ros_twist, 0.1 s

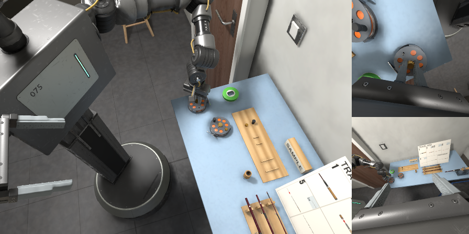R 366 -159 629, 54 61 -58, 75 -66 -1, 110. L 349 375 50, 0 0 -100, -100 -2 0, 17. Base. Camera 643 -173 999, -31 39 -87, 87 49 -9

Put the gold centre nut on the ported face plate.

right_twist: {linear: {x: 0.000, y: 0.000, z: 0.000}, angular: {x: 0.00, y: 0.00, z: 0.00}}
right_gripper: {position: 0.110}
left_twist: {linear: {x: 0.000, y: 0.000, z: 0.000}, angular: {x: 0.00, y: 0.00, z: -1.91}}
left_gripper: {position: 0.000}
cmd_vel: {linear: {x: 0.000, y: 0.000}, angular: {z: 0.00}}
